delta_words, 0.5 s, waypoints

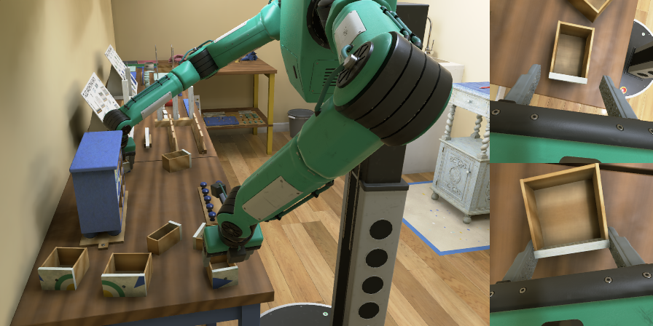R -447 601 1385, -21 91 36, 87 0 49, 86. L -35 545 773, -16 84 53, 96 0 29, 79. Base. Camera 625, 0 39 92, 100 -1 0

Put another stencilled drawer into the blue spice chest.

R right 15 up 30 tipaway 0 close 10 L left 1 near 1 ccw 1 B500500500
